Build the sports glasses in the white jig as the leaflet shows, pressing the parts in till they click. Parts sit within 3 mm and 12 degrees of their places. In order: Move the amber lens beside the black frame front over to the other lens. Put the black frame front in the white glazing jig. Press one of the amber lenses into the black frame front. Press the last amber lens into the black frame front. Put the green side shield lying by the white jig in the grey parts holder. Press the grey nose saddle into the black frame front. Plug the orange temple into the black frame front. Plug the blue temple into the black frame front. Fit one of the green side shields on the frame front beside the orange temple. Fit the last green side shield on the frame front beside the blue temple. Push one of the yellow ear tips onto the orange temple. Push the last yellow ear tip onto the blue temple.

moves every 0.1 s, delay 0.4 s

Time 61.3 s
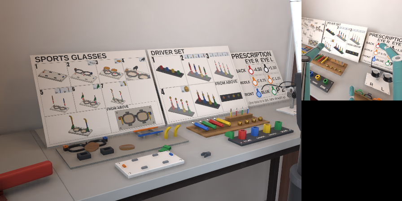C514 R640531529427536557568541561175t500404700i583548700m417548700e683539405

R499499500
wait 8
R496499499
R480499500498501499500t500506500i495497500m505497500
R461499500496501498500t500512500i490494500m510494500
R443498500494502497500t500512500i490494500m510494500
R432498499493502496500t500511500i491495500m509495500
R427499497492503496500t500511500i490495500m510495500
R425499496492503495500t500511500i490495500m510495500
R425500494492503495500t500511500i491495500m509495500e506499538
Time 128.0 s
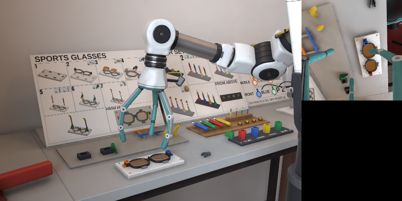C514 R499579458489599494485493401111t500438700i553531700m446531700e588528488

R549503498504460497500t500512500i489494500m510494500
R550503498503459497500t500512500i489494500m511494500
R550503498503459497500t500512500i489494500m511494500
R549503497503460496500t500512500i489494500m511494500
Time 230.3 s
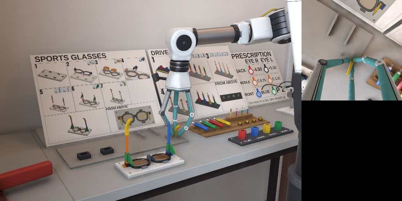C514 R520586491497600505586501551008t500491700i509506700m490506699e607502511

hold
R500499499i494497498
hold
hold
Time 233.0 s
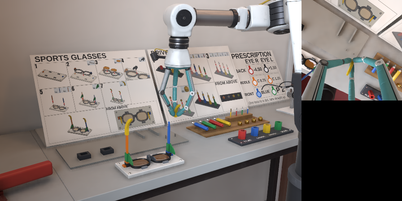C514 R519566488497600504585500553006t500493699i508505699m490506699e605494513

R487499438498498499500
R488506440499498499500
R490513451499498499500
R493517464
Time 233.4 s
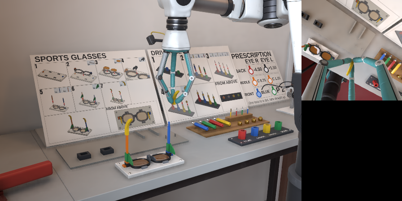C514 R516555475498600503584500555006t500493699i508505699m490506699e597490512

R496514479
hold
hold
R500501498
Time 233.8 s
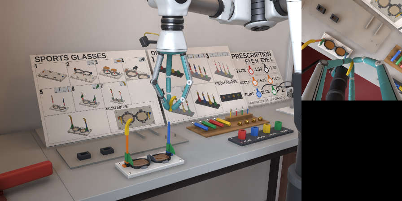C514 R513556456499600501583500556006t500493699i508506699m490506699e585493507

hold
hold
R500500498
R500501498500500499500
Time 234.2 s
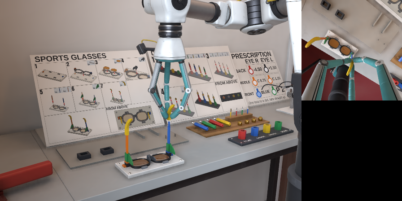C514 R512559451499600501582500557006t500493699i508506699m490506699e582495505

R500503498
R500506498
R500507498m508497498
R500507498501500500500
R500505499
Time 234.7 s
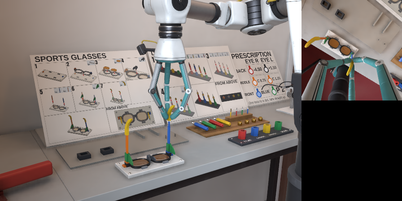C514 R512560451499600501582500557006t500493699i508506699m490506699e582495505

hold
R500502499t500504499i492497498m509496497
Rt500505498i491497497m510496496
Ri490497497
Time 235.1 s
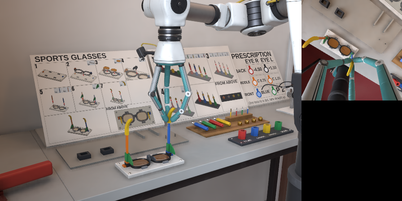C514 R512562451500600501582500557006t500494699i508506699m491506699e582496505

hold
Ri489496496m511496496
R499500498t500509497i483492494m516493494
R498500498t500510496i482492493m518492493
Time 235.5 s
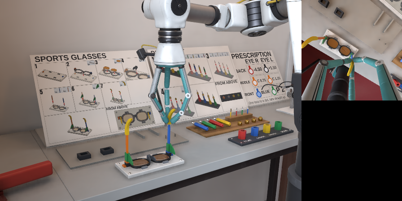C514 R512563451500600501582499557005t500494699i508506699m491506699e582496505

R498502498
R499505498
R499507498
R500508498t500508497
R499507499i483492493
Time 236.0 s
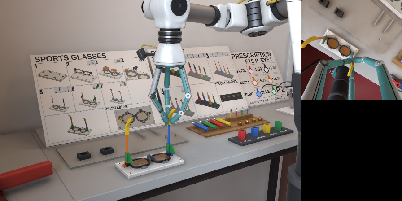C514 R512563451500600501582499557004t500495699i508506699m491505699e582496504

R500506499
Rm519493492
hold
Ri483493493m518494493
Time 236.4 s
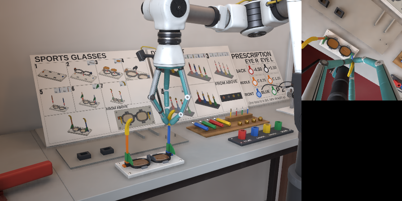C514 R512564451500600501582499557003t500496698i508506699m491505699e581497504

hold
hold
R499501499t500506498m517495494
R499500499t500505498i486495495m514496495
Rt500502499i494498498m506498498
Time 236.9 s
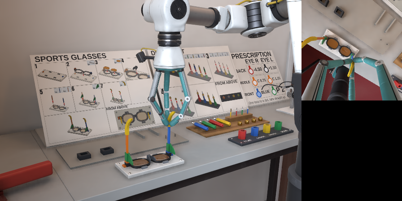C514 R512565451500600501582499557003t500496698i508506699m492506698e582497504

R500500499t500499500i501500500m499500500
R500500499i501500500
Rt500498500i501501500m499501500
Rt500498500i501501500m499501500
Rt500495500i503503500m496503500
Rt500487501i509505500m491506500
Rt500482501i512506500m487507501
Rm491505501
Rm496502500
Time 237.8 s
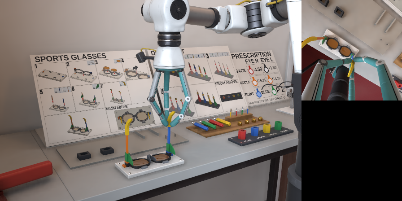C514 R512565451500600501582499557008t500494698i510507699m489507699e582497504

hold
R500498499t500499500
R501491501
R503481503
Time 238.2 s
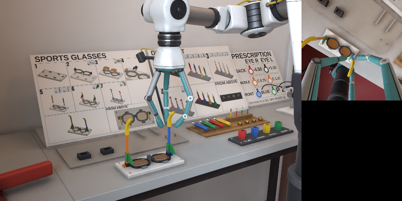C514 R512565451500600501582499557037t500476699i521513699m478513699e582497504

R506467502e504488506
R510456498e503477509
R518452492e503466511
R526453487e505465512
R530461485e507466511
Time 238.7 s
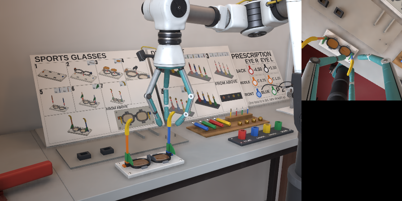C514 R512563451500600501582499557040t500474699i523513699m477514699e582496505

R528469485e508469510
R520479489e506474507
Re504485504
hold
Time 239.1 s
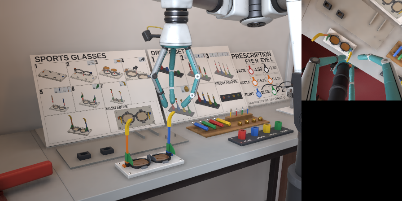C514 R516549450499600501582500557040t500474699i523513699m477514699e583488508

hold
hold
hold
hold
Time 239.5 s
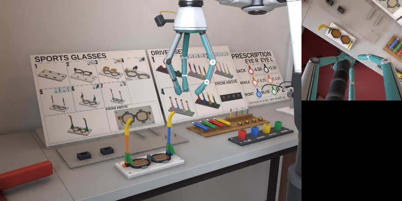C514 R524541447499600502582500557040t500474699i523513699m477514699e584479510

hold
hold
hold
hold
